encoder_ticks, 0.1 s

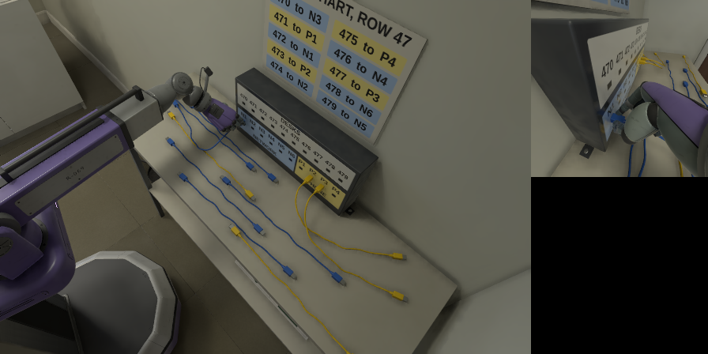R joints -21 89 93 -47 -65 120, 740 127 83, 59 14 -80, 25 -97 1, 0, tips 12 41 120, 15 64 122, 7 32 70, -8 29 64, -17 31 56. Torso joints 542. Base. Camera 379 -552 873, 33 46 -82, 85 -52 5
1811,3061,93,1518,1307,3415,0,12,41,120,15,64,122,7,32,70,-8,29,64,-17,31,56,542,0,0,2048

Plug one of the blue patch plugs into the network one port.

1811,3059,98,1519,1317,3414,0,20,69,105,22,29,108,7,32,69,-8,29,64,-16,31,57,542,0,0,2048
